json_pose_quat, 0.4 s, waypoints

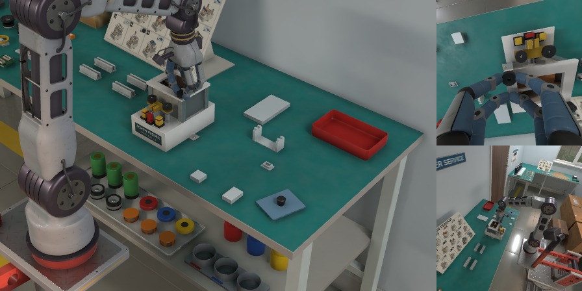R 734 -28 154, 7 -1 -100, 16 99 0, 18, tips 18 -17 146, 18 17 146, -18 5 142, -18 -5 142. Base. Camera -389 -1053 1100, 62 51 -59, 64 -76 2
{"arm": {"position": [0.734, -0.028, 0.154], "rotation": [0.034, 0.082, 0.996, -0.001], "gripper": 0.018, "thumb": [0.018, -0.017, 0.146], "index": [0.018, 0.017, 0.146], "middle": [-0.018, 0.005, 0.142], "ring": [-0.018, -0.005, 0.142]}, "base": [0.000, 0.000, 0.000]}

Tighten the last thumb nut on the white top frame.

{"arm": {"position": [0.734, -0.033, 0.155], "rotation": [0.033, 0.244, 0.969, -0.007], "gripper": 0.003, "thumb": [0.018, 0.007, 0.135], "index": [0.018, -0.016, 0.129], "middle": [-0.018, -0.014, 0.131], "ring": [-0.018, 0.014, 0.131]}, "base": [0.000, 0.000, -0.001]}
